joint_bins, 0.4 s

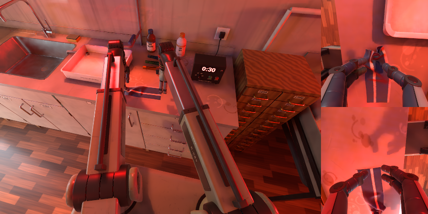R joints -28 96 196 0 -97 -152, 591 115 989, 0 0 -100, -100 1 0, 28, tips 0 -22 146, 12 23 147, -12 23 147. L joints 18 95 153 0 -95 162, 591 350 969, 0 0 -100, 100 0 0, 35, tips 0 27 146, 12 -25 147, -12 -25 147. Torso joints 655. Camera 31 16 1615, 56 12 -82, 21 -98 0

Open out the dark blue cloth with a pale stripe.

120 119 139 128 136 125 37 128 131 128 128 126 129 128 126 129 128 128 127 128 128 128 70 128 128 128 128 128 128 128 128 128 128
